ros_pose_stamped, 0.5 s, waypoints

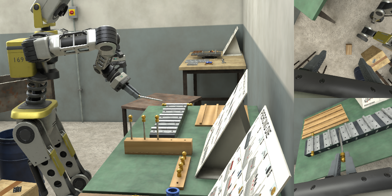R 438 -43 123, 75 -15 -65, -26 -96 -8, 13. L 310 271 150, 0 0 -100, -96 -29 0, 88. Base. Camera 559 -1851 511, -4 98 -22, 100 3 -5
right_pose: {position: {x: 0.4384, y: -0.0434, z: 0.1227}, orientation: {x: 0.898, y: -0.136, z: 0.418, w: 0.019}}
right_gripper: {position: 0.0130}
left_pose: {position: {x: 0.3098, y: 0.2708, z: 0.1505}, orientation: {x: 0.804, y: -0.595, z: 0.000, w: 0.001}}
left_gripper: {position: 0.0880}
base: {forward: 0.0000, left: 0.0000, turn_left: 0.000}

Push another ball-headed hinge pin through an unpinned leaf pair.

right_pose: {position: {x: 0.4276, y: 0.0121, z: 0.0431}, orientation: {x: 0.867, y: -0.070, z: 0.493, w: 0.041}}
right_gripper: {position: 0.0000}
left_pose: {position: {x: 0.3098, y: 0.2709, z: 0.1505}, orientation: {x: 0.804, y: -0.595, z: 0.000, w: 0.002}}
left_gripper: {position: 0.0980}
base: {forward: 0.0002, left: 0.0000, turn_left: 0.000}
